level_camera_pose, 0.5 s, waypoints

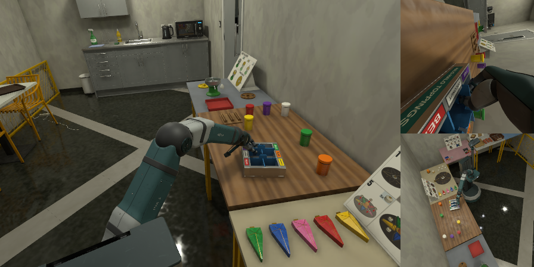R 223 634 915, 63 77 6, -1 -7 100, 0, tips 16 38 123, 21 52 126, 5 52 125. Base. Camera 691, -3 50 87, 100 6 0
R556659479563577506499493600000t500500500i500500500m500500500 B500500500

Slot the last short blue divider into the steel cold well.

R556660479563577506498493600000t503508497i500495497m500497499
